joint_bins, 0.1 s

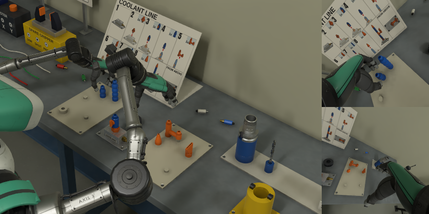R joints 115 19 -67 87 -114 102 -119, 558 -6 277, 0 0 -100, 100 0 0, 96, tips 15 -12 123, 21 106 124, 4 106 125, -13 107 122, -28 104 102. L joints 67 71 -46 95 61 -69 33, 595 425 59, 0 0 -100, -98 -22 0, 42, tips 15 -18 124, 24 -75 126, 7 -76 126, -10 -40 66, -21 -39 60. Torso joints 180. Camera -70 -1083 1249, 41 67 -62, 86 -50 3

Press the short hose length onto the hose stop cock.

128 128 128 128 128 128 128 255 128 128 128 128 128 128 128 128 128 128 128 128 128 128 128 127 127 127 128 125 128 131 113 128 128 128 128 128 128 128 128 128 128 128 128 128 128 128 128
